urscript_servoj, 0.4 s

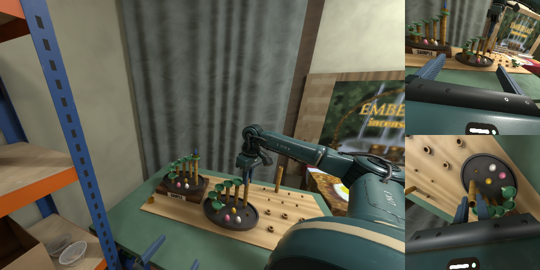R joints 52 89 -42 101 -89 99 14, 366 -500 171, 0 0 -100, 5 100 0, 17. L joints 28 22 -73 112 155 7 58, 344 -156 111, 33 -94 7, -94 -34 0, 110. Torso joints 355. Base. Head -38 18. Camera 103 -57 528, 75 -58 -31, -61 -79 0
servoj([0.9010, 1.5610, -0.7413, 1.7623, -1.5501, 1.7304, 0.2495]) # right
rq_move(215) # right
servoj([0.4876, 0.3842, -1.2763, 1.9499, 2.7115, 0.1227, 1.0046]) # left
rq_move(0) # left
set_torso([0.355])
set_base([0.000, 0.000, 0.0000])
set_head([-0.6618, 0.3129])

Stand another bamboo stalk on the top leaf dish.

servoj([0.8960, 1.5568, -0.7450, 1.7593, -1.5549, 1.7211, 0.2484]) # right
rq_move(221) # right
